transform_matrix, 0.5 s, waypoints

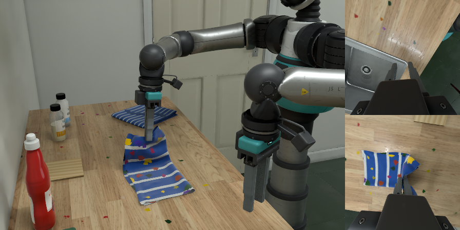R 474 -38 1015, 9 5 -99, 6 -100 -5, 3. L 369 376 1050, 0 0 -100, -87 -49 0, 30. Camera 685 864 1445, -28 -89 -37, -95 30 0
right matrix: 0.994 0.059 0.090 0.474 0.055 -0.997 0.052 -0.038 0.093 -0.046 -0.995 1.015; gripper: 0.003
left matrix: 0.486 -0.874 -0.002 0.369 -0.874 -0.486 0.002 0.376 -0.003 0.001 -1.000 1.050; gripper: 0.030

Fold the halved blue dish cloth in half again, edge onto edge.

right matrix: 1.000 -0.010 0.012 0.470 -0.010 -1.000 0.023 0.056 0.011 -0.023 -1.000 0.981; gripper: 0.000
